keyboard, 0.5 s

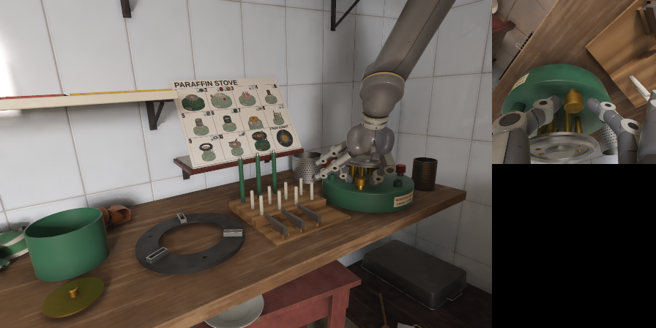R 313 256 741, 2 92 38, -95 -10 29, 41, tips 0 -33 176, 30 121 160, 0 31 178, -30 124 157. Base. Camera 355, -2 25 97, 100 6 0

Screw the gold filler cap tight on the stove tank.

> d1 q20
